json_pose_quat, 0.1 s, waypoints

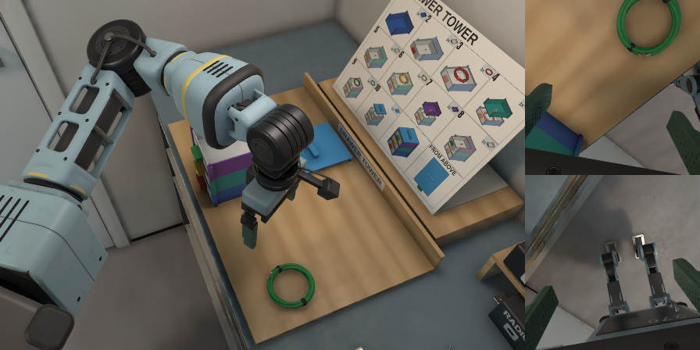R 363 34 1189, 0 0 -100, 0 -100 0, 110. L 372 457 989, -6 3 -100, -35 -94 0, 110. Camera 466 34 1644, -15 61 -78, 97 25 0
{"right": {"position": [0.363, 0.034, 1.189], "rotation": [0.000, 1.000, 0.000, 0.001], "gripper": 0.110}, "left": {"position": [0.372, 0.457, 0.989], "rotation": [0.008, -0.983, 0.178, 0.031], "gripper": 0.110}}

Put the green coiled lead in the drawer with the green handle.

{"right": {"position": [0.364, 0.033, 1.188], "rotation": [0.000, 1.000, -0.006, 0.001]}, "left": {"position": [0.413, 0.417, 0.952], "rotation": [0.004, -0.949, 0.314, 0.008]}}
